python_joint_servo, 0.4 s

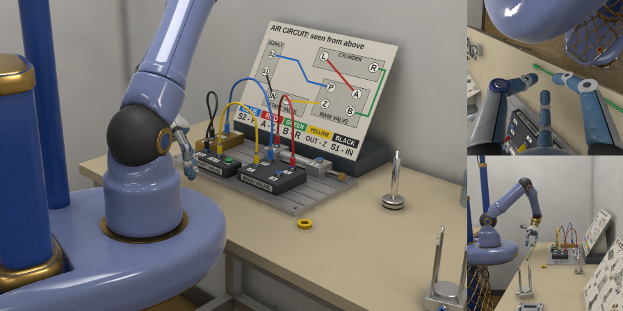R joints -34 44 39 113 -36 81 6, 239 211 92, 0 -69 -73, -1 73 -69, 27, tips 0 -21 146, 18 11 146, -18 11 146. Torso joints 580. Base. Camera -334 -1049 731, 44 80 -40, 87 -49 0
arm.servo_j([-0.592, 0.770, 0.675, 1.978, -0.635, 1.418, 0.113])
arm.gripper.move(0.027)
arm.move_thumb(0.000, -0.021, 0.146)
arm.move_index(0.018, 0.011, 0.146)
arm.move_middle(-0.018, 0.011, 0.146)
torso.move(0.580)
base.move(0.000, 0.000, 0.000)

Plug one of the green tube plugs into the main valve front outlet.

arm.servo_j([-0.698, 0.877, 0.594, 2.075, -0.842, 1.410, 0.119])
arm.move_index(0.019, 0.010, 0.147)
